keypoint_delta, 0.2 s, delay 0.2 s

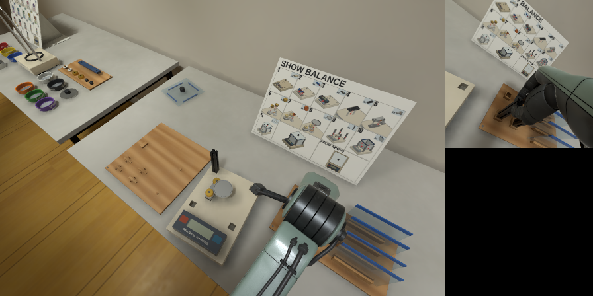R 188 541 219, 0 100 0, 64 0 77, 0, tips 20 43 148, 22 70 149, 9 52 79, -13 49 71. Base. Camera 661, -2 79 61, 100 3 0

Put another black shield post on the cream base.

R500493500t501509497i501491497m500501497r500501497 B500500500
